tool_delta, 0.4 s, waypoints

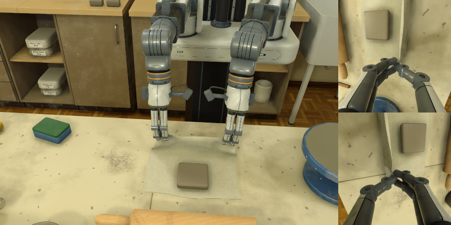R -16 532 625, 4 97 -26, -12 -25 -96, 0, tips 0 -5 145, 12 5 146, -12 4 146. L 162 531 605, -9 96 -26, 8 27 96, 0, tips 0 6 146, 12 -3 147, -12 -3 147. Camera 606, 0 59 81, 100 0 0

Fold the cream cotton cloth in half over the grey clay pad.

R498580518504498501500t500524485i500481490m500482491 L501420520495499500500t500474485i500519489m500519490
